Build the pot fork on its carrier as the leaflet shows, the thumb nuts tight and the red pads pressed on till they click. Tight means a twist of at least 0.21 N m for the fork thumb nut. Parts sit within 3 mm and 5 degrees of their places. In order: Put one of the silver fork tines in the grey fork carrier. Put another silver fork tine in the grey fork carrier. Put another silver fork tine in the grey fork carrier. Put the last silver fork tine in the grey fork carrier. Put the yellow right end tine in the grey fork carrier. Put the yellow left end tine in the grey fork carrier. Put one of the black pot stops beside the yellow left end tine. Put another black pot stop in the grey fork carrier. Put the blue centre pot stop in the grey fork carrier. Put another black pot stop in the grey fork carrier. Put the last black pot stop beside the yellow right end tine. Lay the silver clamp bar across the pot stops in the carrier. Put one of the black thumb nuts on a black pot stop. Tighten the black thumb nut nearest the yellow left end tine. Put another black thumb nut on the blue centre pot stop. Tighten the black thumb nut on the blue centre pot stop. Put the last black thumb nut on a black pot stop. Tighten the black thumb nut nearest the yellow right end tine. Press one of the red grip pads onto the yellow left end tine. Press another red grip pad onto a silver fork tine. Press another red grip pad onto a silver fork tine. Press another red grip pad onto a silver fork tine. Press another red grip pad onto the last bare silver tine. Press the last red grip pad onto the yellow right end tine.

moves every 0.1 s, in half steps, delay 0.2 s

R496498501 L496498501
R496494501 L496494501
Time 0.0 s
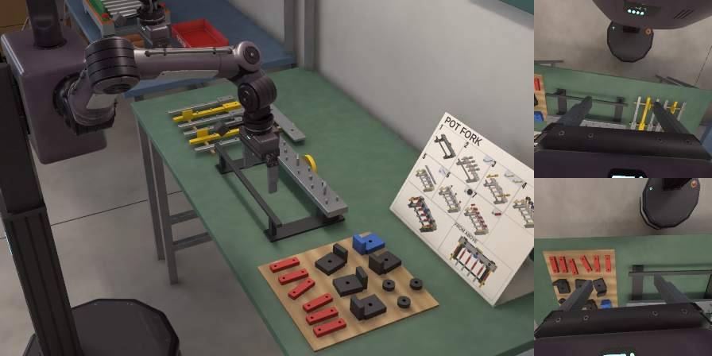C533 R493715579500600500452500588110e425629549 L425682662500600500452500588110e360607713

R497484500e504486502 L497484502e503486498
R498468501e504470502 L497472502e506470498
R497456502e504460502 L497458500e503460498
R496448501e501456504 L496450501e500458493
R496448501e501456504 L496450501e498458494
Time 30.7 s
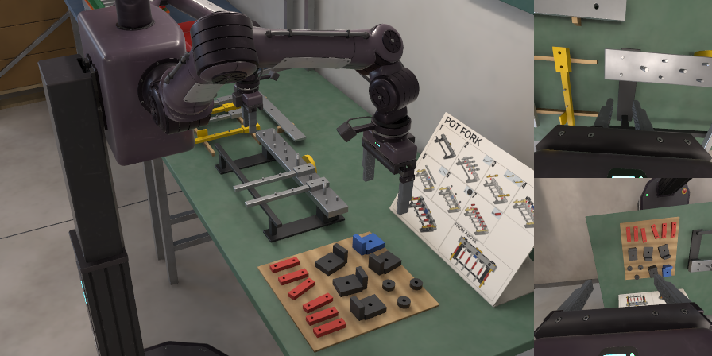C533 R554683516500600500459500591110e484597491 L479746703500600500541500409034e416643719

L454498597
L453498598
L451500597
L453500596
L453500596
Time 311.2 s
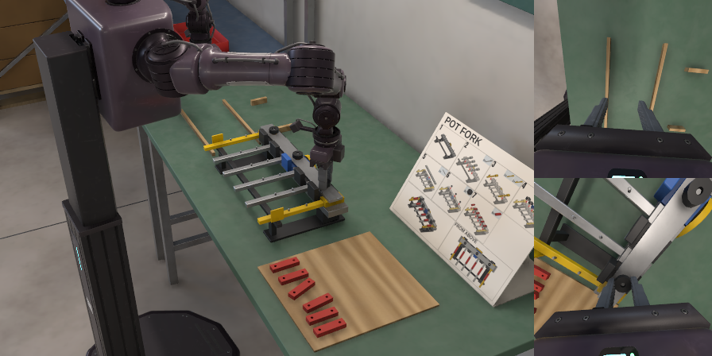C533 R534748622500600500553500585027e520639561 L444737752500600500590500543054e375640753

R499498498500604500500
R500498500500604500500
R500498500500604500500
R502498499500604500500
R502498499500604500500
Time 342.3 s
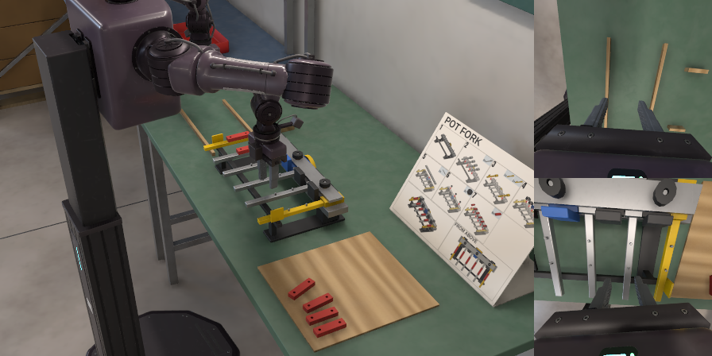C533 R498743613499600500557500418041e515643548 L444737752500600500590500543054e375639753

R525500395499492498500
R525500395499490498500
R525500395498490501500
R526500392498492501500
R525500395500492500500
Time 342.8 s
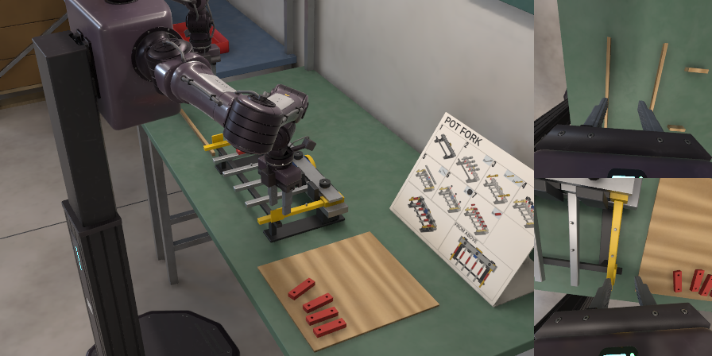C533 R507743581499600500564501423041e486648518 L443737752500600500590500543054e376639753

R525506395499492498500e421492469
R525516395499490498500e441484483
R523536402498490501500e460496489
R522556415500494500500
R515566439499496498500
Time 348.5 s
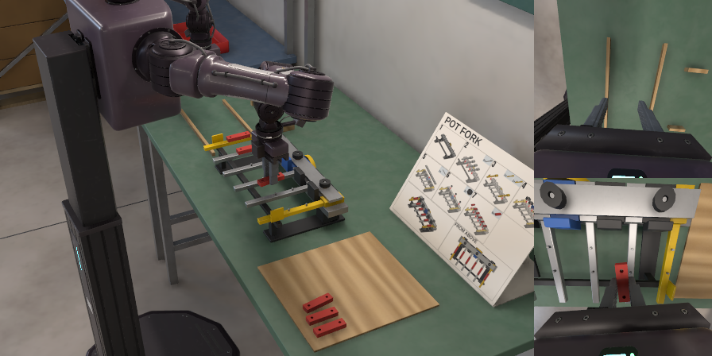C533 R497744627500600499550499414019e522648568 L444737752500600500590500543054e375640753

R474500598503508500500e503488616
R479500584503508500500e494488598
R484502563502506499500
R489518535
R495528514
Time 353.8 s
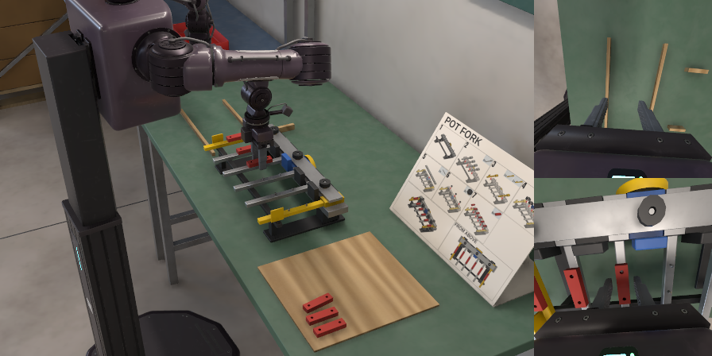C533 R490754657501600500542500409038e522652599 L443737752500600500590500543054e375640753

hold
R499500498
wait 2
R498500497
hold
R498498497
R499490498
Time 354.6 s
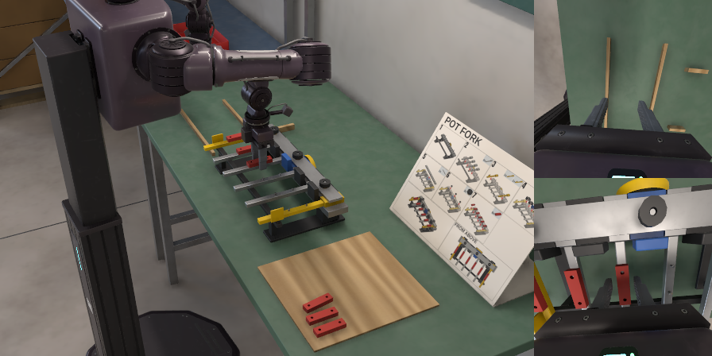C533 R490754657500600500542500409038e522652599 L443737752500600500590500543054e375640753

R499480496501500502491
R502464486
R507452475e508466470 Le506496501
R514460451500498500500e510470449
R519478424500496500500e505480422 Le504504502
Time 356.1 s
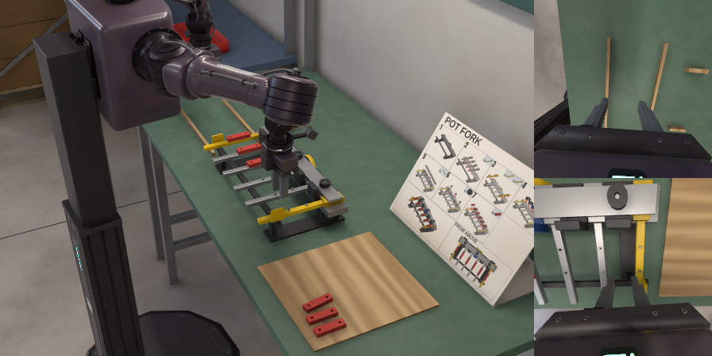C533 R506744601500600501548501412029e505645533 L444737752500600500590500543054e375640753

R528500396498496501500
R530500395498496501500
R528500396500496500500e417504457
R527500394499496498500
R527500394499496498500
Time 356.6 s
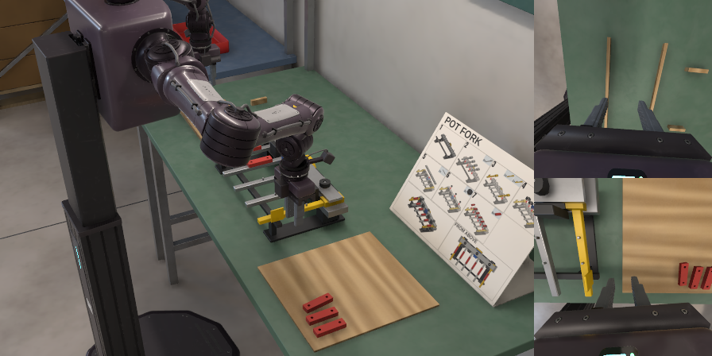C533 R514744573499600501551501414029e478649514 L444737752500600500590500543054e375640753

R529504397
R528518398500496500500e468504493
R527534401
R521554416499496498500
R515566435
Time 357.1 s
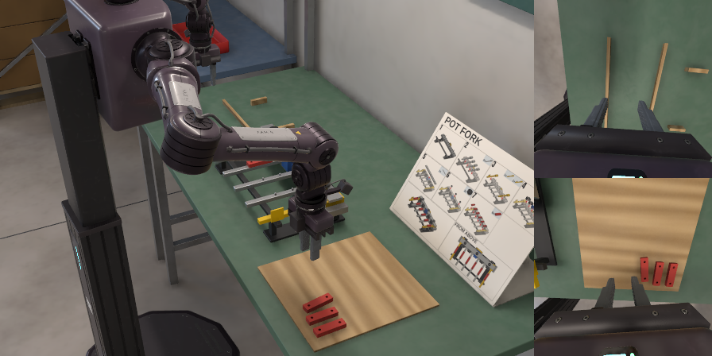C533 R523748544499600501554502416029e465649510 L444737752500600500590500543054e376640753

R510564463
R505554484
R499534496
R497514500
R496502501
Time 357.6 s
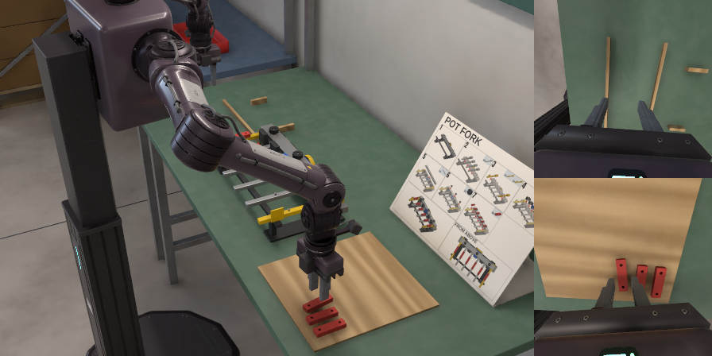C533 R526764534500600501555501416029e471648511 L444737752500600500590500543054e376640753

R496498501500500500500
R497498500
hold
hold
hold
R497498502
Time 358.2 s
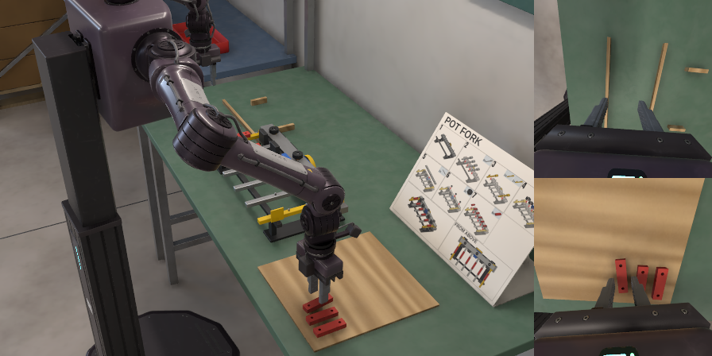C533 R525764534500600501555501416029e472648511 L444737752500600500590500543054e376640753

hold
R497498502e501508502
hold
hold
hold
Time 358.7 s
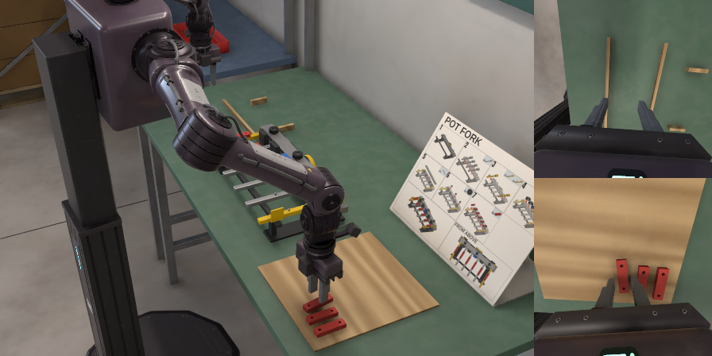C533 R525764535500600501555501416029e471649511 L444737752500600500590500543054e376640753

R498504501500500500503
R497510502
R496520501499500498500e525492507
R496528501e535490511
R497524502e530494511
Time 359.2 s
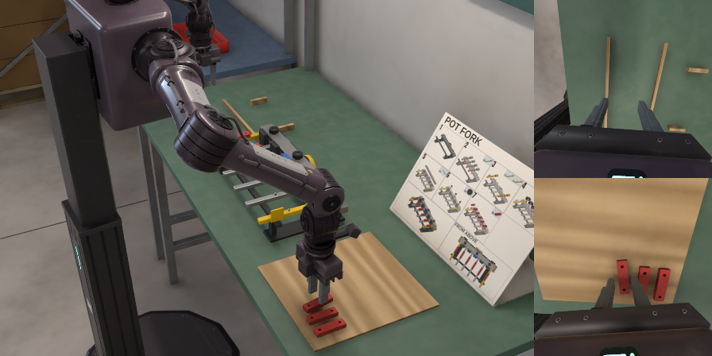C533 R525767535500600500555500416032e474648512 L444737752500600500590500543054e376640753

R498514501
R497506500
hold
hold
R497498500500500500468
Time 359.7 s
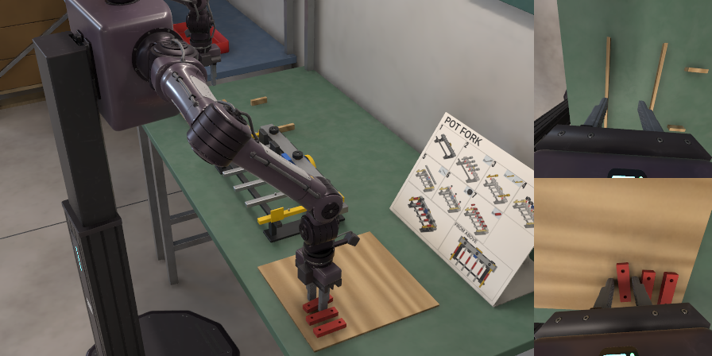C533 R525771535500600500555500416032e478647514 L444737752500600500590500543054e375640753

hold
hold
hold
hold
hold
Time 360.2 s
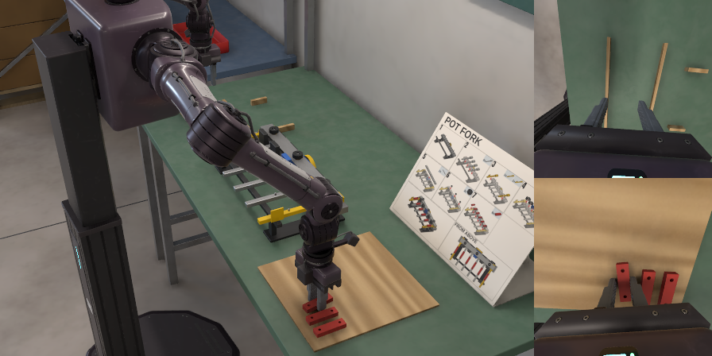C533 R525771535500600500555500416019e478647514 L444737752500600500590500543054e376640753

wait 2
R497492507
R495484516
R490462537500502500500
R483436559
R477416584500504500500
R473408599
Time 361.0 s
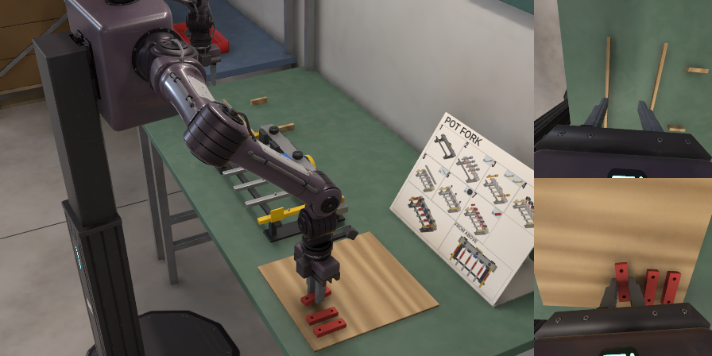C533 R523763543500600500554500416019e473647512 L444737752500600500590500543054e376640753

R471416603498504501500
R472434604498504501500
R473462606500504500500
R472484604500504500500
R472496604501504502500
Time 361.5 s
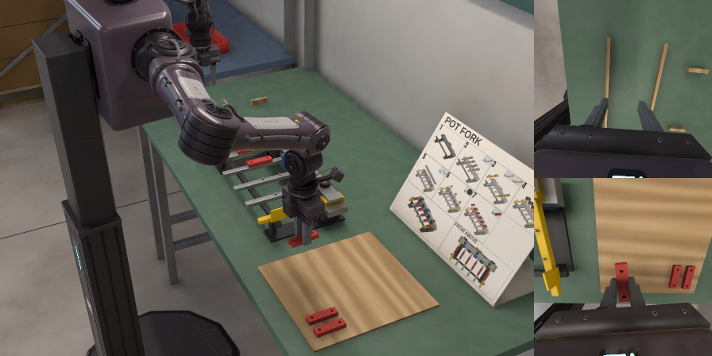C533 R516744568501600499551499414019e479647514 L443737752500600500590500543054e376640753

R472498604501504502500
R470498605500506500500e598508575
R469498604e596502589
R472500602500504500500
R473500603500506500500
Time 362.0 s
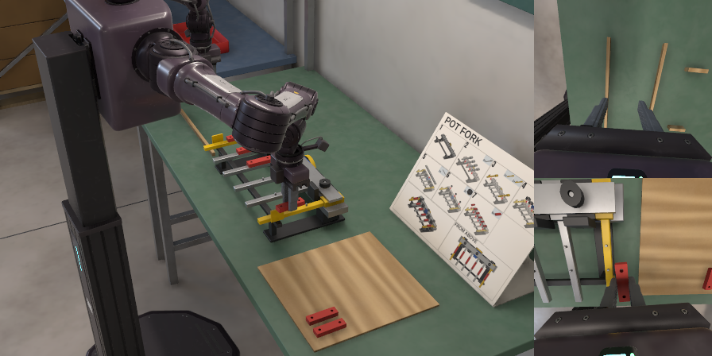C533 R509743598500600499547499412019e504648532 L444737752500600500590500543054e375640753

R472500604e569506613
R471498603503504500500e555490621
R473498596503504500500e540488617
R478500585502504499500
R482508560
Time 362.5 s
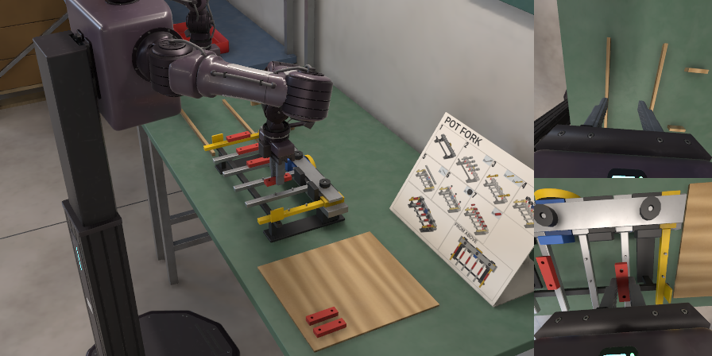C533 R502743627500600499544499410019e521648564 L444737752500600500590500543054e375640753

R489516535500502500500
R495524516
R498528501
R499518496
hold
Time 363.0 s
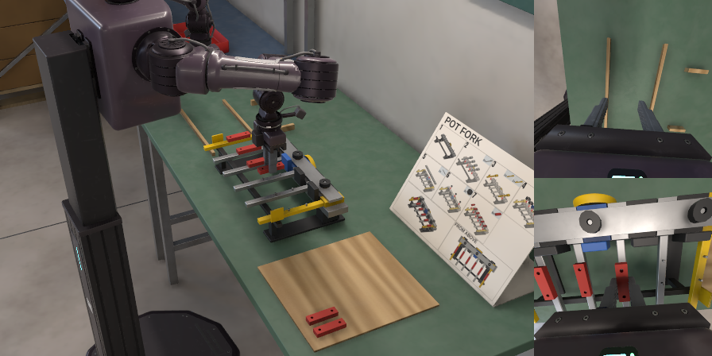C533 R498748639500600499542499409019e523652576 L443737752500600500590500543054e375640753

R499500498
hold
hold
hold
hold
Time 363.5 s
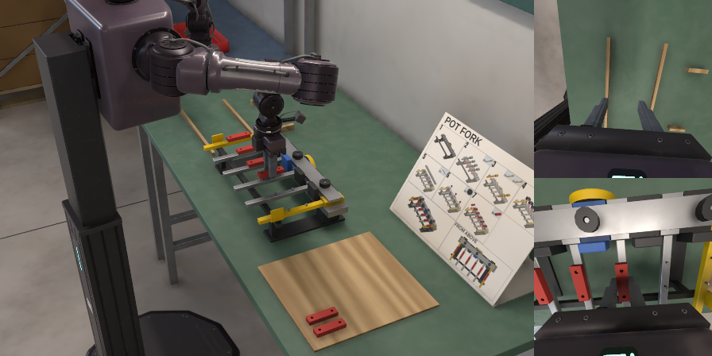C533 R498750639500600499542499409019e523652576 L443737752500600500590500543054e375640753

hold
R501498494
hold
R501500494
hold
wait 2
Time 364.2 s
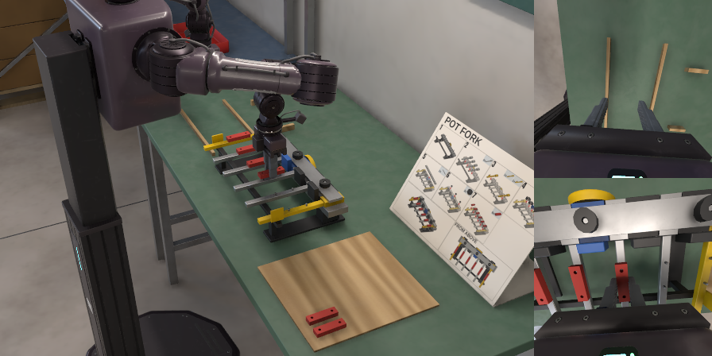C533 R498750638500600499542499409019e523652576 L443737752500600500590500543054e375640753

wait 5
R499502498
R499506498503500500500
R499514498
R498520497
R497520500
R499520498
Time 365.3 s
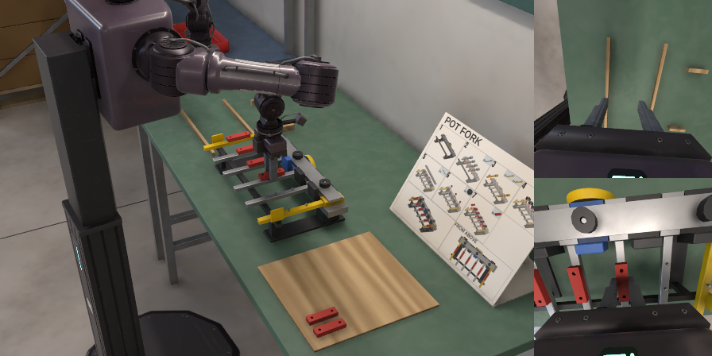C533 R498752639500600500542500409019e523654575 L443737752500600500590500543054e375640753

R499522498
hold
hold
hold
hold
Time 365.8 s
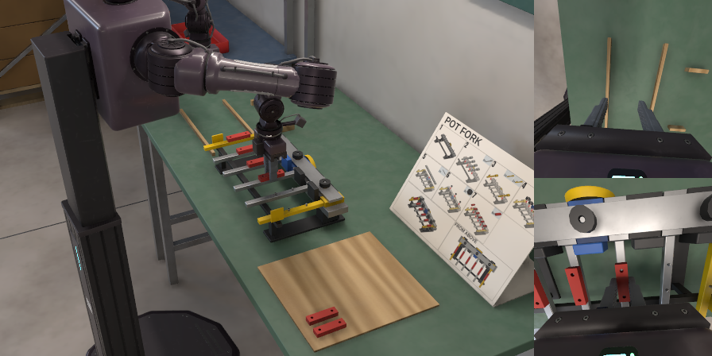C533 R498752639500600500542500409019e523654576 L443737752500600500590500543054e376640753

R498514497
R498506497
R498500497
R499494498
hold
hold
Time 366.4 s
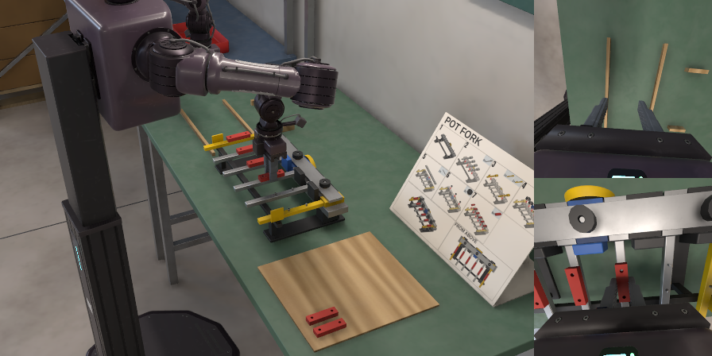C533 R498752639500600500542500409019e523654575 L444737752500600500590500543054e375640753

R499502498
R499508498500500500519
R499510498
hold
hold
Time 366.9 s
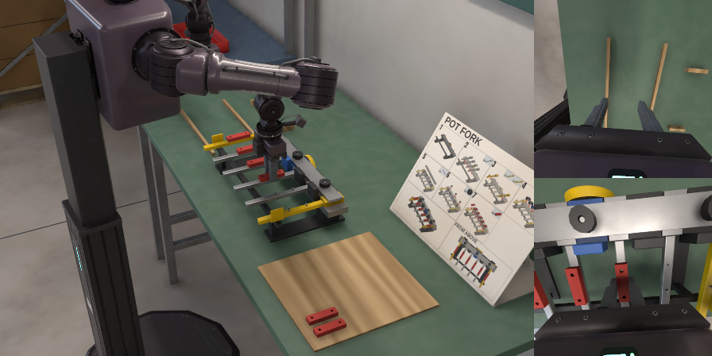C533 R498752639501600500542500409019e523654576 L443737752500600500590500543054e375640753

hold
R498500497
hold
hold
hold
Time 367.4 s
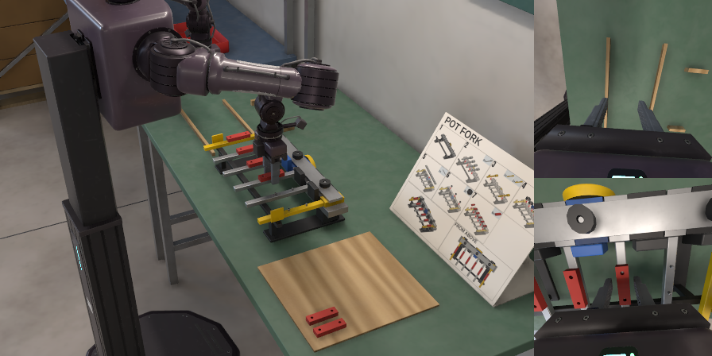C533 R498754639500600500542500409038e523655576 L444737752500600500590500543054e375640753

hold
hold
R500492497
R499480496501500502488
R501464487
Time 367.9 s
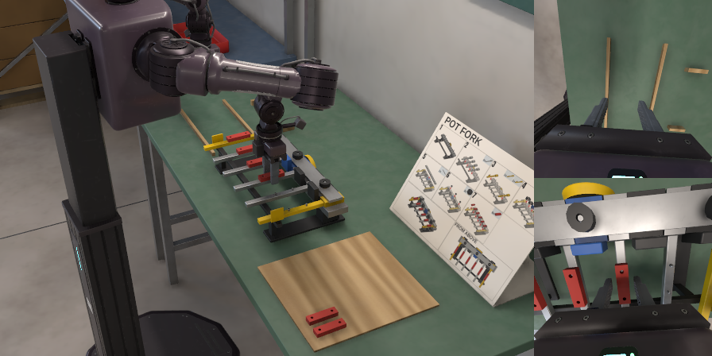C533 R498754639500600500542500409038e523654576 L444737752500600500590500543054e375640753

R504452475e499468471
R511462447
R517478424
R521492406
R524498396
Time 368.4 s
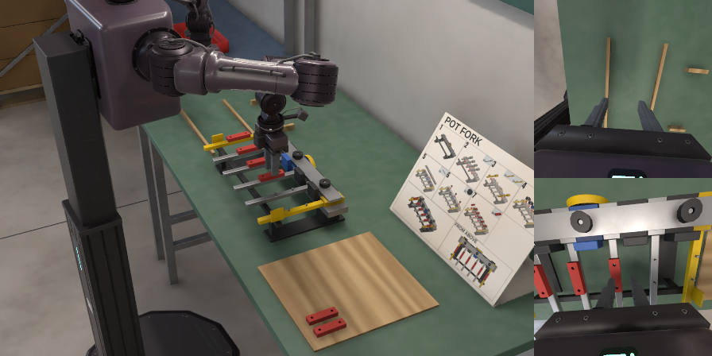C533 R500744631500600501542501409026e521648562 L443737752500600500590500543054e375640753

R524500394
R524500394
R524500394
R524500394
R524500394
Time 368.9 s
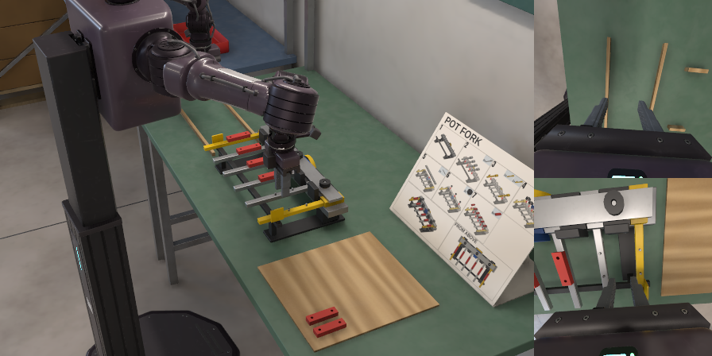C533 R507744603499600501542501409026e503648531 L444737752500600500590500543054e375640753

R524502394
R524500394
R523500395e417504461
R524500396e425510471
R525500395e436510480
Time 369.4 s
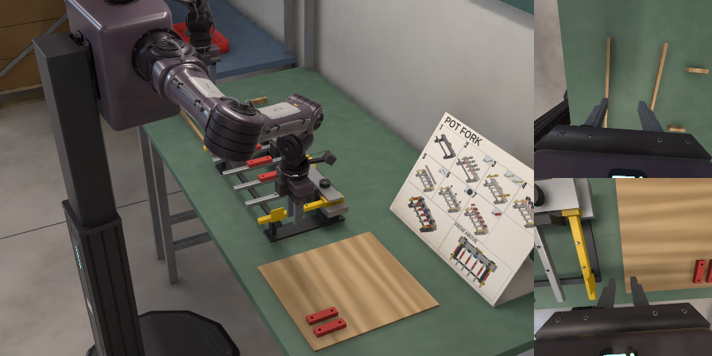C533 R515744570499600501542501409026e477648513 L444737752500600500590500543054e375641753

R524500396
R523502395
R524512396499498498500
R523526399e486500498
R520544409e507506503
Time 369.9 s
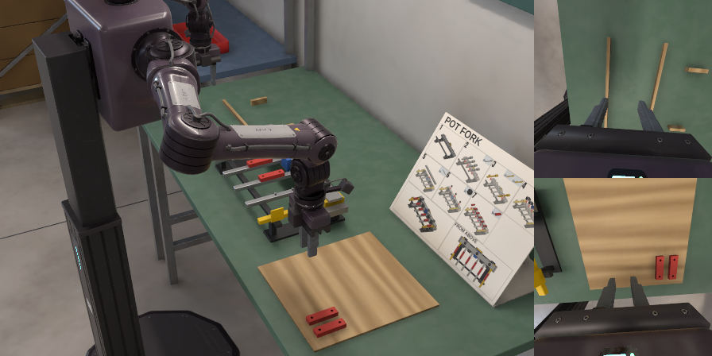C533 R522745541500600501542501409026e463648509 L444737752500600500590500543054e376640753

R518562426
R510566453
R504560475
R500540490
R496520498
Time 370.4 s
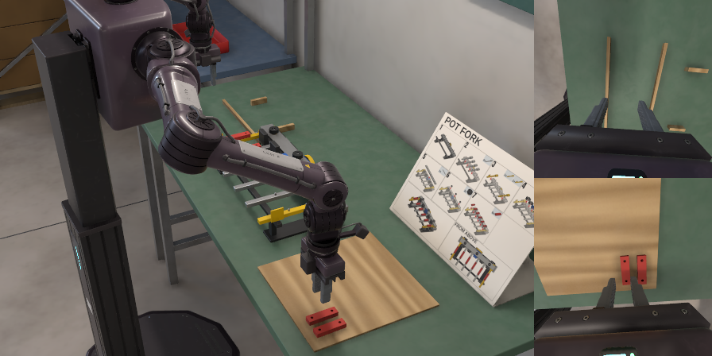C533 R527761524499600501543501410026e468648510 L444737752500600500590500543054e376640753

R496506501
hold
hold
hold
hold
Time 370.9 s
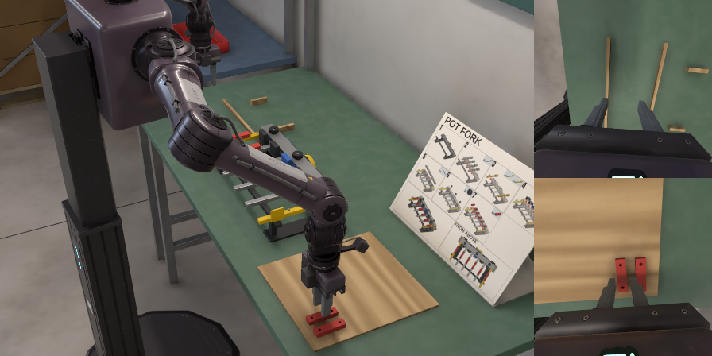C533 R527764524500600500543500410026e470648511 L444737752500600500590500543054e376640753

hold
R498498504
R496498505
hold
hold
R497498502500500500506
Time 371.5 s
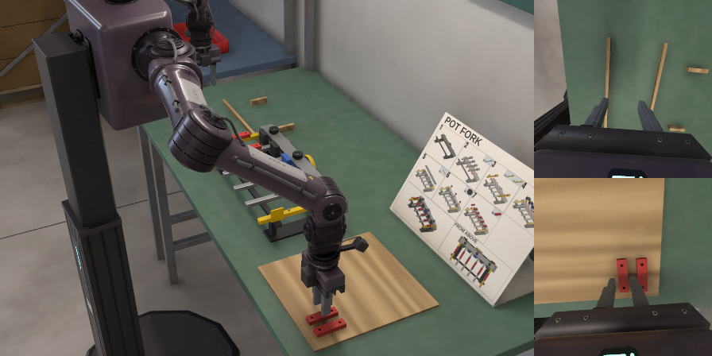C533 R527764524500600500543500410026e470648511 L444737752500600500590500543054e376640753

R498500504
R498504504498500501500
R496508505
R497520502
R498532501
R499526498
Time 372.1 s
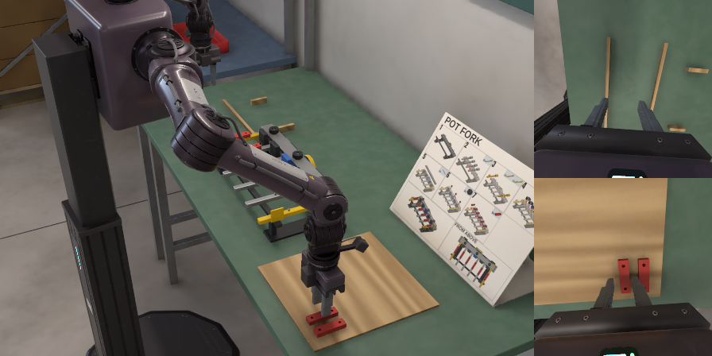C533 R527766525499600500543500410032e472648512 L444737752500600500590500543054e376640753

R498516501e519494506
hold
hold
hold
R497498500500500500468
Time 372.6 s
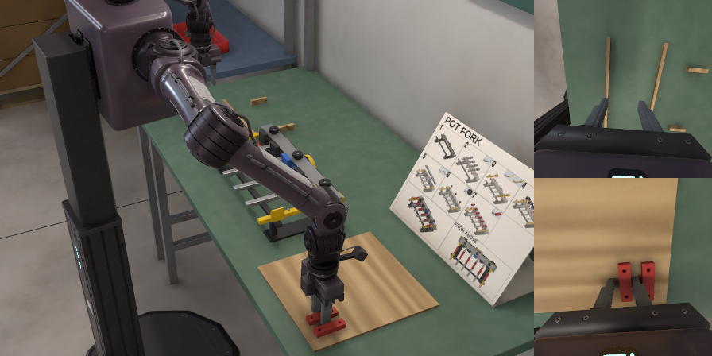C533 R526771525499600500543500410032e476648513 L444737752500600500590500543054e376640753

hold
hold
hold
hold
hold
hold
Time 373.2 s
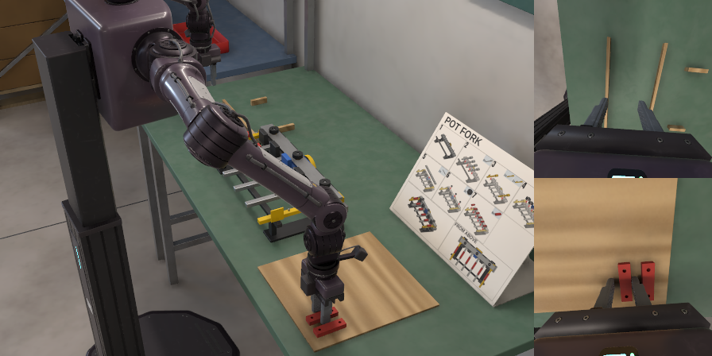C533 R526771525499600500543500410019e476648513 L444737752500600500590500543054e376640753

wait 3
R496494505
R495484514
R490460537
R486436562
R480416586
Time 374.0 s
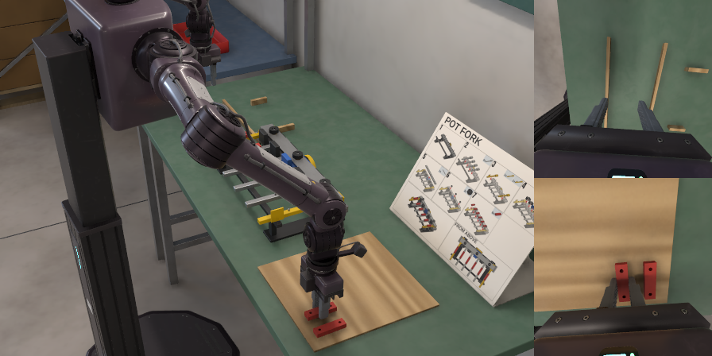C533 R525765531499600500543500410019e473647512 L444737752500600500590500543054e376640753

R477406601
R477416605500500500500
R477434605e518510504
R477462605
R478482607500500500500
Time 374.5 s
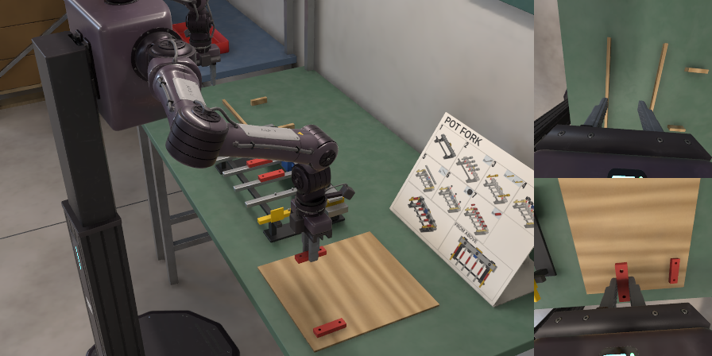C533 R520745556500600500543500410019e470647511 L443737752500600500590500543054e376640753

R477494608
R476498606
R476500604
R476500604
R476498606502502499500
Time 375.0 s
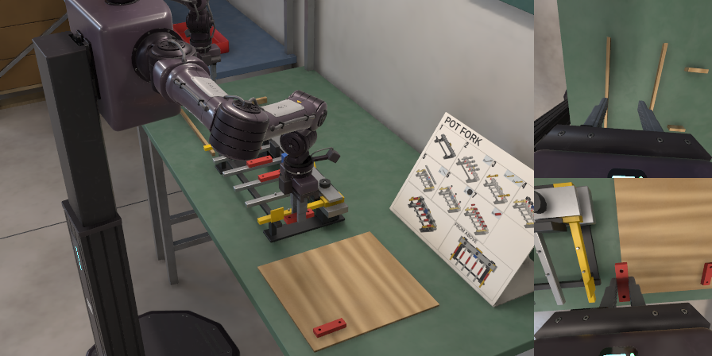C533 R514743585500600499543499410019e491648521 L444737752500600500590500543054e376640753

R477498605e589500589
R478498600e579498596
R481498593e567500592
R483504572
R488512545
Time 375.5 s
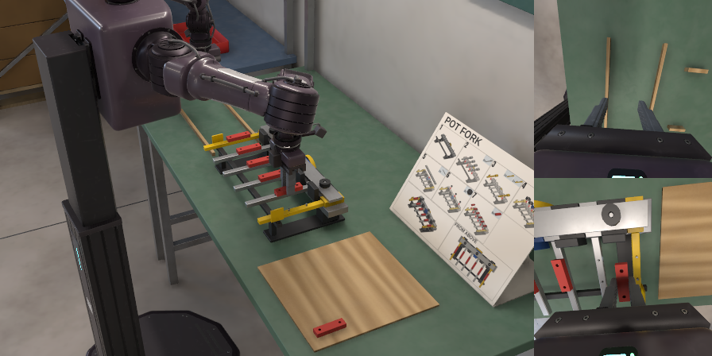C533 R509743614501600500542500409019e514648545 L444737752500600500590500543054e375640753

R492522523
R497530507
R499522498
R499510496
hold
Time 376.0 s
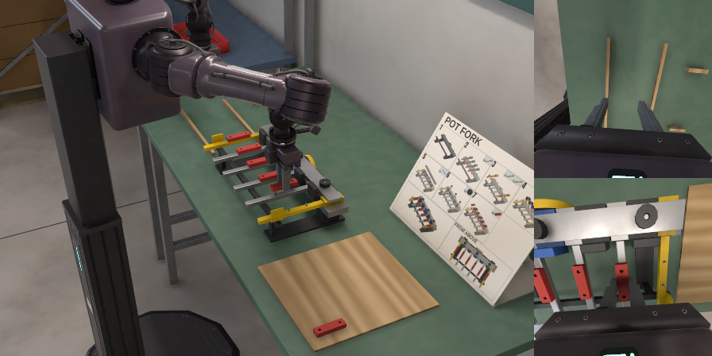C533 R507749621500600500542500409019e518651554 L444737752500600500590500543054e375640753

hold
hold
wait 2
R499500496
hold
hold
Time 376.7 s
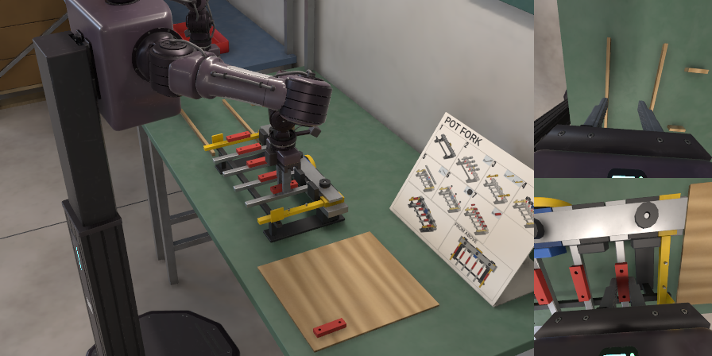C533 R507749620501600500542500409019e517652553 L444737752500600500590500543054e375640753

hold
R499498498
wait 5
R499500498
R497502500
R497506500501498502500
R499514498
R499522498500500500500
R499520498
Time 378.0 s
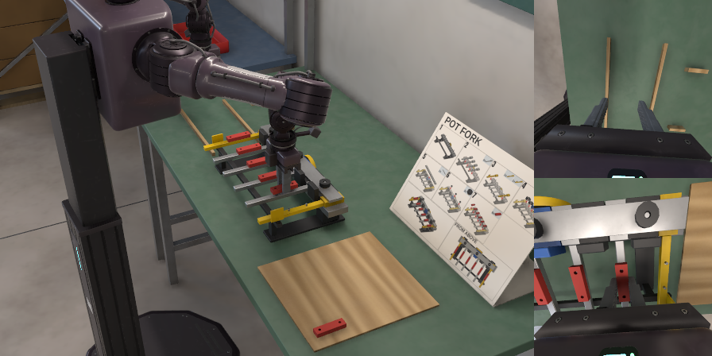C533 R507750621500600500542500409019e517652553 L444737752500600500590500543054e375640753

R499518498
R499520498
hold
hold
R499514498
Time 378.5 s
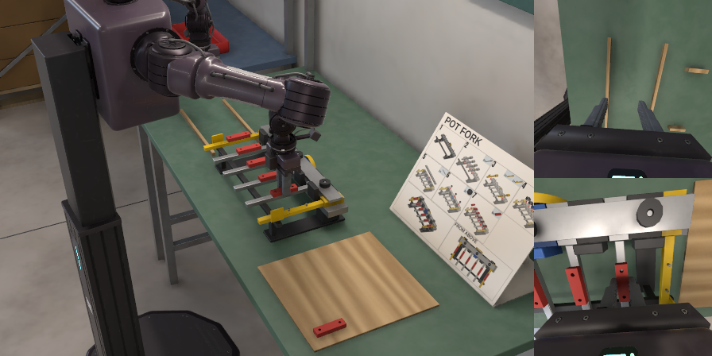C533 R507752620500600500542500409019e518653554 L443737752500600500590500543054e376640753

R499506498
R499500498
R499496498
R499494498
hold
